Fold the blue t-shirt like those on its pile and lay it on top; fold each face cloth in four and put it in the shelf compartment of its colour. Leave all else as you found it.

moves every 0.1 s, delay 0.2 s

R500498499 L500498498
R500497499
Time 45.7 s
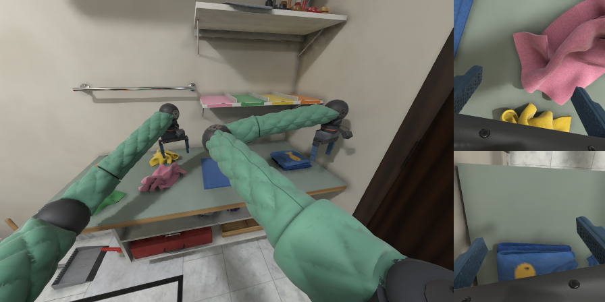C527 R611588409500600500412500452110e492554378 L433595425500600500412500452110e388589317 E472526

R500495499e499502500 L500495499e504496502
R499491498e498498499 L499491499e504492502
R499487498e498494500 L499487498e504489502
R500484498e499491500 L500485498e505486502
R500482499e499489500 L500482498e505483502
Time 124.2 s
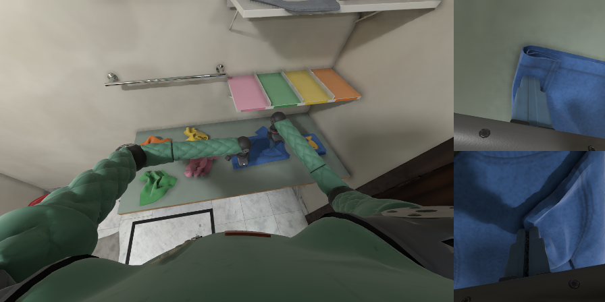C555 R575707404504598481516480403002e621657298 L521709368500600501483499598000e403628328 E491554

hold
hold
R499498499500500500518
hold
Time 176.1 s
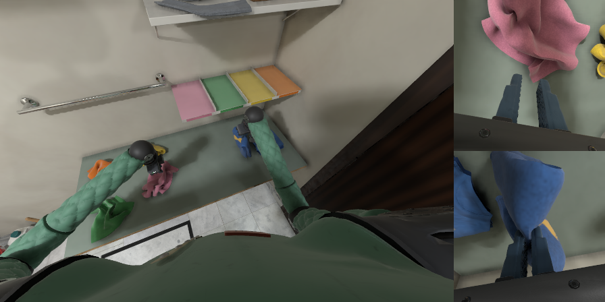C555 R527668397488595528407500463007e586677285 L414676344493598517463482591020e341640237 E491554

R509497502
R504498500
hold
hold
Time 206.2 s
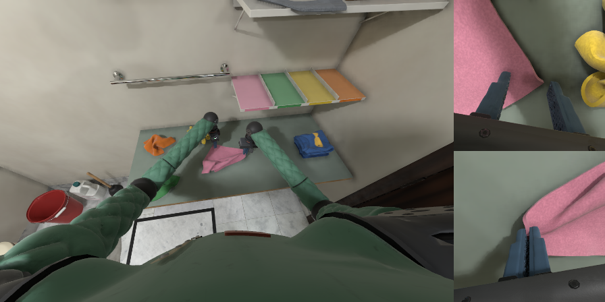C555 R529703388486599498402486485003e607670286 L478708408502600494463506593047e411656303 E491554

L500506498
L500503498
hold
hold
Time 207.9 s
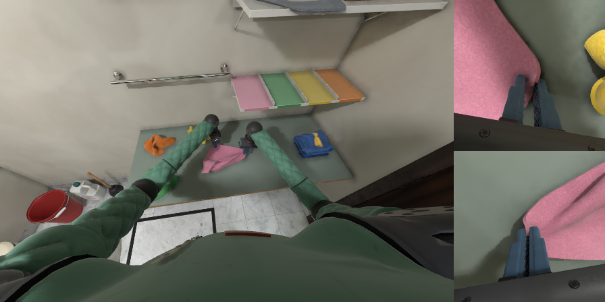C555 R529703389486599498402486485003e607670287 L479711408503600494463507593012e412656304 E491554

L498502501502499501497
hold
L498502500
L498502500501500500500
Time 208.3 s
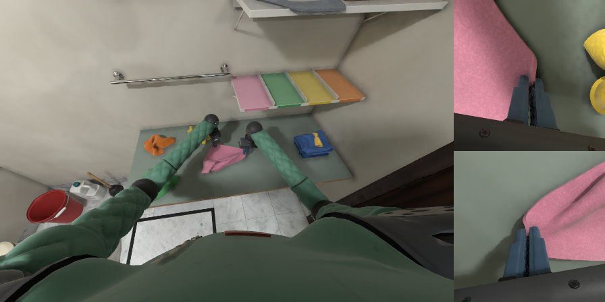C555 R529703389486599498402486485003e607670287 L479710408503600494462506592005e412656303 E491554

hold
hold
R495496499501496499500 L492496499502501501500
R490492499503492498500 L486489497503501501500
R485487499505489498500 L480482495504502501500
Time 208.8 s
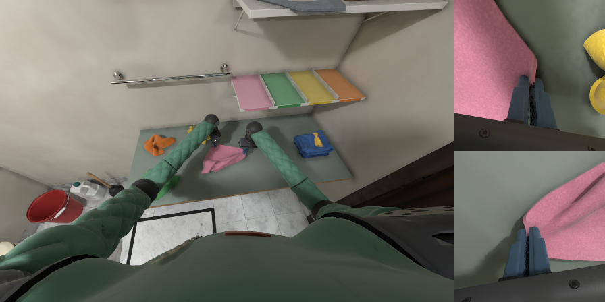C555 R528703388486599498402486483003e607670287 L479710408503600495463506593005e411656303 E491554

R483485499505487498500 L479477493505502501500
R482484499506485497500 L477475492505502502500
R483484500506485497500 L478475492505503501500e481498493
R484483501506485497500 L479476493505503501500
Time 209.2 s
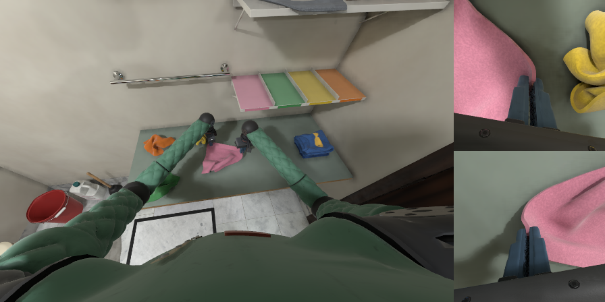C555 R523698388489599502406490468003e607668289 L472703406501600501465500594005e404656300 E491554

R484482502506485498500 L480477493505503501500
R484482501506485498500 L480476493505502502500
R485482501506485497500 L481477493504502502500
R485481501505485497500 L482477492504503501500
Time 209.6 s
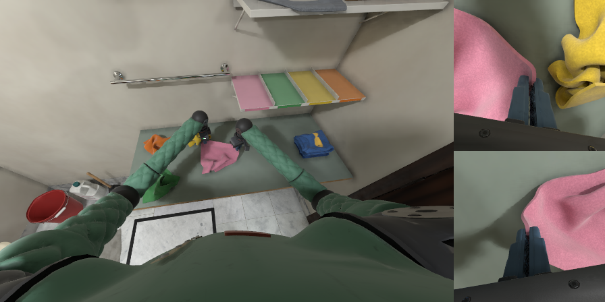C555 R515691389492599510416499445003e608665297 L462693403499600509469492595005e392655294 E491554

R485482501504485497500 L482478492504503501500
R485481502504485496500 L482478491504502501500
R485479504505484496500 L482478492504502501500
R485479505505484496500 L484479492504503501500
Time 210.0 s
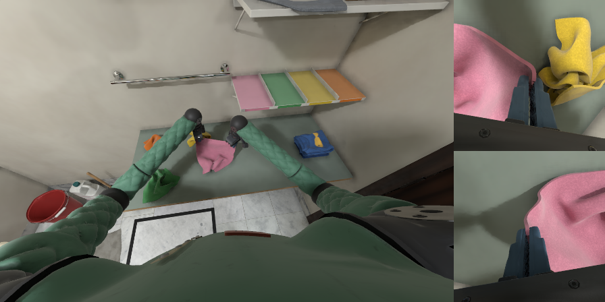C555 R510685390493599514428505430003e609662303 L456685400498599514472486595005e386654292 E491554

R486479505504484496500 L485479492504503502500
R487478505504485496500 L485479492504502502500
R488478504504485496500 L484479492504502501500
R489477505505485496500 L485479493504503501500
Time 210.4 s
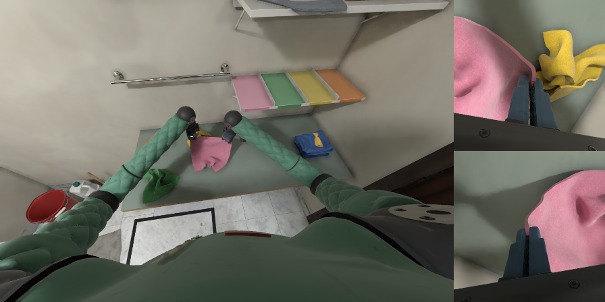C555 R504677392496598519446514417003e608657312 L450676397497598519476481595005e378651289 E491554

R489476505505485496500 L488479494504503501500
R490476506504484496500 L491478494504502501500
R492475507504484496500 L491476495504502501500
R494475508504485496500 L493475496504502501500
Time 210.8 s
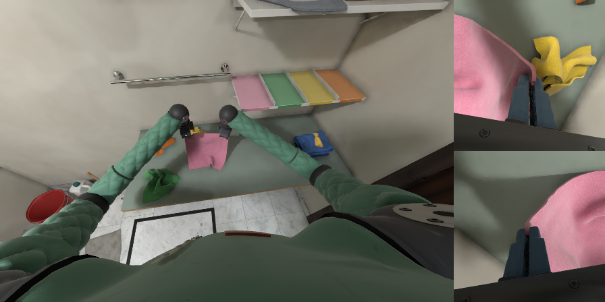C555 R499666395496597526470523408003e607650322 L444667394496597526480474594005e370648285 E491554

R494473507504485496500 L493473497504502501500
R494470507503484496500 L494470497503502502500
R494468507503484496500 L495469496503502502500
R495469507503486496500 L496471497
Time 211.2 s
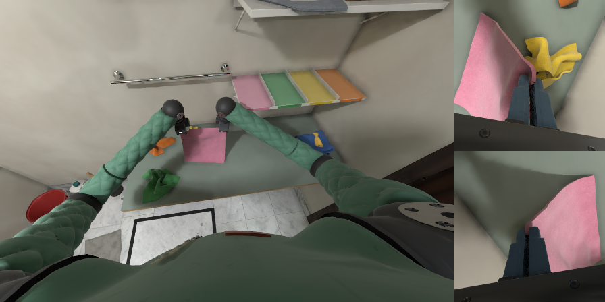C555 R496656398496595530492529405003e607643330 L441656393496595531483469593005e366644285 E491554

R497472505503488496500 L497474498502501501500
R498478504503490497500 L498478499502501501500e501496507
R499484503502492498500 L499483498
R501492501 L500491498501500500500
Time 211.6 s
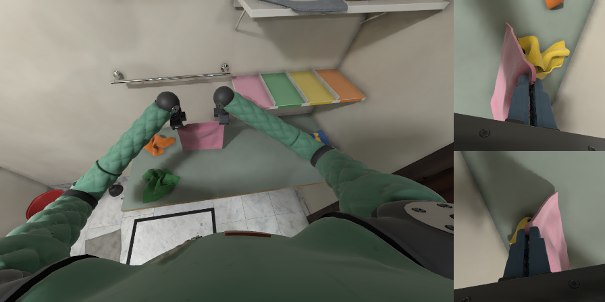C555 R494645401495594533511533406003e607636337 L439646392495594534485466593005e364641287 E491554

hold
hold
hold
hold
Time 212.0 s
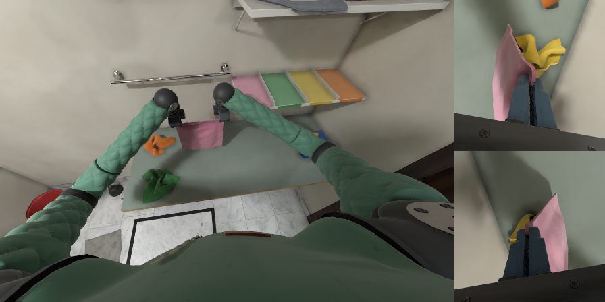C555 R494643401495594533514534407003e607634338 L439644392495594534485465593005e364641288 E491554

hold
L502499499
hold
L501498499
